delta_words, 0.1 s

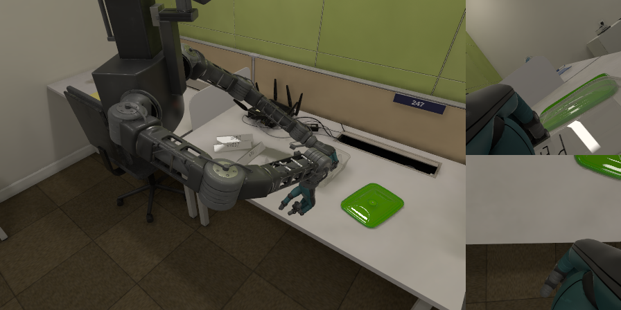R 161 810 720, -71 67 -19, 65 74 16, 22, tips 15 21 125, 15 72 126, 6 44 74, -10 40 66. L 415 911 1050, 39 85 -34, -63 52 58, 36, tips 14 1 124, 21 -50 123, 6 -51 123, -10 -33 68. Base. Camera 955, -2 61 79, 100 4 0

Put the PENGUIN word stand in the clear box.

R right 0 close 1t500500500i500500499m500500500r500501500 L right 0 open 21t504516497i500494501m501492501 B500500500
